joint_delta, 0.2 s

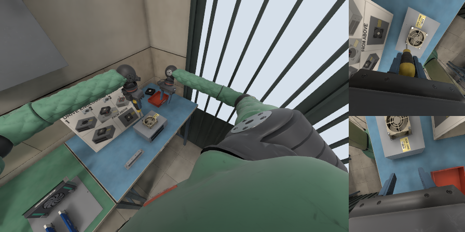R joints 27 56 -28 104 85 -94 -76, 684 -402 163, -12 41 -91, 96 28 0, 60. L joints 76 12 -85 101 77 -94 23, 655 -186 262, 0 -1 -100, -91 -42 1, 29. Torso joints 873. Base. Head -38 50. Camera 126 -55 767, 50 -39 -77, -62 -79 0

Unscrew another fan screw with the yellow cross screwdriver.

L513500486498512510237471 B500500500
